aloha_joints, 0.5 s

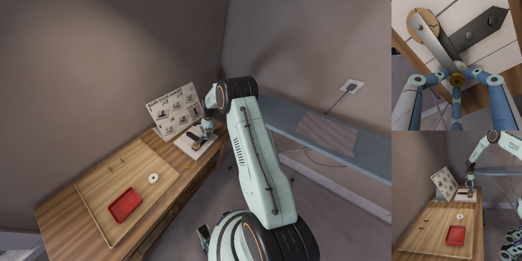R joints 14 49 81 3 42 21, 552 -138 81, 0 0 -100, 80 -60 -1, 36, tips 0 -26 147, 23 13 147, -22 13 147. Torso joints 282. Base. Camera 43 177 790, 60 -27 -75, -42 -91 0
[0.236, 0.860, 1.420, 0.050, 0.741, 0.374, 0.25, 0.000, -0.026, 0.147, 0.023, 0.013, 0.147, -0.022, 0.013, 0.147, 0.282, 0.000, 0.000, 0.000]

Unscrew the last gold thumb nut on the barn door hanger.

[0.236, 0.860, 1.420, 0.051, 0.741, 0.496, 0.21, 0.000, -0.020, 0.147, 0.019, 0.011, 0.147, -0.017, 0.010, 0.147, 0.282, 0.000, 0.000, 0.000]
